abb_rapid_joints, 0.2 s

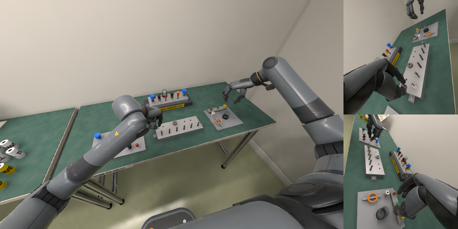R joints 15 71 7 92 98 -82 -41, 544 -459 141, 2 3 -100, 67 74 4, 31, tips 17 23 124, 26 70 124, 6 70 125, -15 71 121. L joints 36 28 -43 124 33 -85 29, 496 -34 100, 2 -3 -100, -75 66 -4, 0, tips 16 -34 123, 24 -57 125, 6 -44 69, -13 -41 61. Torso joints 605. Base. Head -14 45. Camera 129 -20 533, 69 -17 -71, -24 -97 0
T_ROB_R: MoveAbsJ [15.1,71.3,6.6,91.6,98.4,-82.3,-40.7], vmax, fine, tool0;
T_ROB_R: g_MoveTo 30.9;
T_ROB_R: Set_thumb [17.0,22.9,123.8];
T_ROB_R: Set_index [25.6,70.2,124.3];
T_ROB_R: Set_middle [5.6,70.5,125.1];
T_ROB_R: Set_ring [-14.7,71.0,121.2];
T_ROB_L: MoveAbsJ [36.0,28.0,-43.4,124.1,33.1,-85.0,29.4], vmax, fine, tool0;
T_ROB_L: g_MoveTo 0.0;
T_ROB_L: Set_thumb [15.8,-33.9,123.3];
T_ROB_L: Set_index [24.3,-56.6,124.6];
T_ROB_L: Set_middle [5.6,-44.1,69.1];
T_ROB_L: Set_ring [-13.3,-40.6,61.0];
Set_torso [605.3];
Set_base [0.0,0.0,0.0];
Set_head [-13.7,44.9];

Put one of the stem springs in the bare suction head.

T_ROB_R: MoveAbsJ [15.1,71.3,6.7,91.6,98.4,-82.3,-40.6], vmax, fine, tool0;
T_ROB_R: g_MoveTo 31.3;
T_ROB_R: Set_thumb [17.1,22.1,123.2];
T_ROB_R: Set_index [25.5,70.4,124.4];
T_ROB_R: Set_middle [5.6,70.4,125.1];
T_ROB_R: Set_ring [-15.1,71.4,121.2];
T_ROB_L: MoveAbsJ [36.2,26.5,-45.4,123.1,31.3,-84.4,30.5], vmax, fine, tool0;
T_ROB_L: Set_thumb [18.8,-38.9,122.3];
T_ROB_L: Set_index [24.3,-50.5,122.6];
T_ROB_L: Set_middle [5.6,-44.1,66.9];
T_ROB_L: Set_ring [-13.3,-41.6,58.0];
Set_base [-0.1,0.0,0.0];
